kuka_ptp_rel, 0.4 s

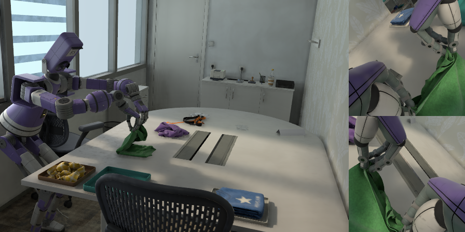R joints 113 26 -73 79 66 -68 23, 654 -44 166, -2 -2 -100, 87 49 -3, 0, tips 13 38 125, 17 53 125, 3 53 126, -13 47 121. L joints 117 34 -79 82 72 -63 21, 653 92 168, -2 1 -100, -88 47 3, 0, tips 16 -42 125, 21 -57 125, 4 -52 127, -12 -48 121. Torso joints 331. Base. Camera 1342 -1915 782, -22 94 -26, 97 24 6

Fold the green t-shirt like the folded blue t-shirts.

R: PTP_REL {A1 -4.01, A2 -4.35, A3 -0.28, A4 -10.62, A5 -3.17, A6 7.82, A7 -3.32}
L: PTP_REL {A1 -4.82, A2 -4.36, A3 -0.27, A4 -9.95, A5 -3.43, A6 7.38, A7 -2.68}
